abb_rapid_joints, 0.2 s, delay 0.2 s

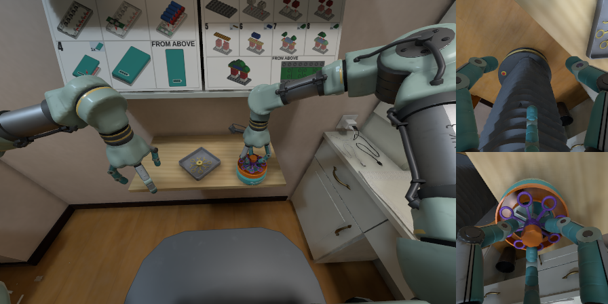R joints 117 21 -129 96 135 -73 136, 513 -122 99, -1 -1 -100, 57 -82 0, 42, tips 0 -29 146, 25 14 147, -25 14 147. L joints 97 52 -82 125 -121 122 11, 396 233 160, 0 0 -100, 94 -35 0, 99, tips 0 58 147, 50 -29 147, -50 -29 147. Torso joints 295. Base. Head -3 44. Camera 108 -3 533, 71 -4 -70, -5 -100 0
T_ROB_R: MoveAbsJ [116.6,20.7,-128.8,95.8,135.4,-73.0,135.7], vmax, fine, tool0;
T_ROB_R: g_MoveTo 41.6;
T_ROB_R: Set_thumb [0.0,-29.1,146.2];
T_ROB_R: Set_index [24.9,14.3,146.6];
T_ROB_R: Set_middle [-24.8,14.0,146.6];
T_ROB_L: MoveAbsJ [96.5,52.2,-81.7,125.0,-121.5,122.1,11.2], vmax, fine, tool0;
T_ROB_L: g_MoveTo 99.3;
T_ROB_L: Set_thumb [0.0,57.5,146.9];
T_ROB_L: Set_index [49.9,-29.0,146.8];
T_ROB_L: Set_middle [-50.2,-28.8,146.8];
Set_torso [294.5];
Set_base [0.0,0.0,0.0];
Set_head [-2.8,44.0];

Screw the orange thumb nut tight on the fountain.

T_ROB_R: MoveAbsJ [114.8,22.1,-125.2,95.8,134.2,-76.8,130.5], vmax, fine, tool0;
T_ROB_R: g_MoveTo 41.9;
T_ROB_R: Set_thumb [0.0,-29.2,146.2];
T_ROB_R: Set_index [24.9,14.2,146.6];
T_ROB_R: Set_middle [-25.1,14.3,146.7];
T_ROB_L: MoveAbsJ [96.4,52.2,-81.8,125.1,-121.6,122.0,11.3], vmax, fine, tool0;
T_ROB_L: g_MoveTo 99.6;
T_ROB_L: Set_thumb [0.0,57.7,146.9];
T_ROB_L: Set_index [49.6,-28.5,146.8];
T_ROB_L: Set_middle [-50.5,-29.0,146.8];
Set_torso [295.7];
Set_base [-0.1,0.1,0.0];
